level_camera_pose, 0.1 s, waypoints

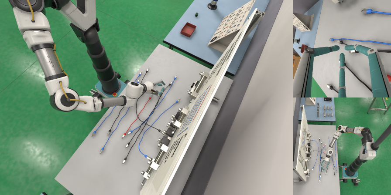R 132 971 507, 67 62 41, -53 79 -32, 18, tips 0 -15 199, 13 8 200, -13 8 200. Base. Camera 1038, 2 92 39, 100 -2 0
R533743377567562541447579468018t500500500i500500500m500500500 B500500500

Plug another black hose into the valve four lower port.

R540749382568562540447579469018 B500501500
